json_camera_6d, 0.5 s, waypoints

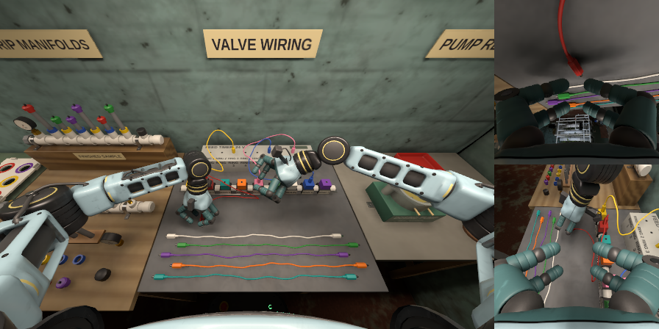R 23 56 482, -82 41 40, -5 -76 65, 38, tips 19 -27 112, 19 27 112, -19 27 111, -19 -27 112. L -166 197 562, -11 90 43, 97 20 -16, 16, tips 19 16 109, 19 -17 109, -19 -17 109, -19 17 109. Base. Head 0 49. Camera 590, 0 -66 -75
{"right": {"position": [0.023, 0.056, 0.482], "rotation": [-0.571, -0.513, -0.641, -0.054, -0.756, 0.652], "gripper": 0.038, "thumb": [0.019, -0.027, 0.112], "index": [0.019, 0.027, 0.112], "middle": [-0.019, 0.027, 0.111], "ring": [-0.019, -0.027, 0.112]}, "left": {"position": [-0.166, 0.197, 0.562], "rotation": [0.233, -0.397, 0.888, 0.966, 0.198, -0.165], "gripper": 0.016, "thumb": [0.019, 0.016, 0.109], "index": [0.019, -0.017, 0.109], "middle": [-0.019, -0.017, 0.109], "ring": [-0.019, 0.017, 0.109]}, "base": [0.000, 0.000, 0.000], "head": [-0.001, 0.850]}

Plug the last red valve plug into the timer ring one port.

{"right": {"position": [0.023, 0.056, 0.483], "rotation": [-0.571, -0.513, -0.641, -0.054, -0.756, 0.652], "gripper": 0.038, "thumb": [0.019, -0.027, 0.112], "index": [0.019, 0.027, 0.112], "middle": [-0.019, 0.027, 0.111], "ring": [-0.019, -0.027, 0.111]}, "left": {"position": [-0.158, 0.194, 0.568], "rotation": [-0.351, -0.415, 0.839, 0.926, -0.284, 0.247], "gripper": 0.016, "thumb": [0.019, 0.016, 0.109], "index": [0.019, -0.017, 0.109], "middle": [-0.019, -0.017, 0.109], "ring": [-0.019, 0.017, 0.109]}, "base": [0.000, 0.000, 0.000], "head": [-0.002, 0.850]}
